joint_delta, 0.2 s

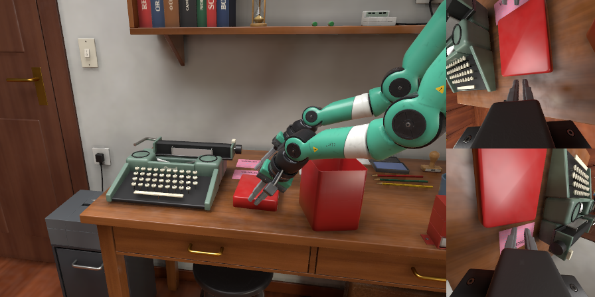R joints 3 19 52 16 -33 -114, 490 -186 48, 62 12 -77, 76 15 64, 16. L joints -22 19 54 5 -37 -66, 447 7 47, 52 -27 -81, -85 -17 -49, 8. Torso joints 386. Base. Camera 205 765 497, 38 -85 -36, -92 -40 -1

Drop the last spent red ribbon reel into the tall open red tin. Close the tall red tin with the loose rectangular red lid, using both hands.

R493538378530572468484 L493541368509592490493 B500500500
